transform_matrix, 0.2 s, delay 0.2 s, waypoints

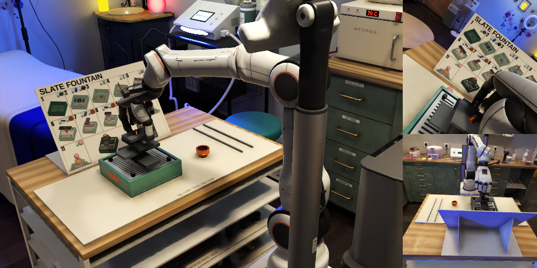R 621 67 141, 1 0 -100, 100 -2 1, 33, tips 24 29 164, 22 104 165, 9 64 89, -15 61 79, -31 59 72. Base. Camera -447 727 740, 68 -59 -43, -67 -74 -5
matrix: 0.021 1.000 0.007 0.621 1.000 -0.021 0.005 0.067 0.005 0.006 -1.000 0.141; gripper: 0.033; thumb: 0.024 0.029 0.164; index: 0.022 0.104 0.165; middle: 0.009 0.064 0.089; ring: -0.015 0.061 0.079; little: -0.031 0.059 0.072
base: 0.000 0.000 0.000

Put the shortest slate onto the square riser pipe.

matrix: 0.021 1.000 -0.003 0.621 1.000 -0.021 -0.001 0.067 -0.001 -0.003 -1.000 0.141; gripper: 0.035; thumb: 0.022 0.028 0.167; index: 0.021 0.106 0.169; middle: 0.009 0.063 0.093; ring: -0.015 0.060 0.081; little: -0.031 0.058 0.074
base: 0.000 0.000 -0.001
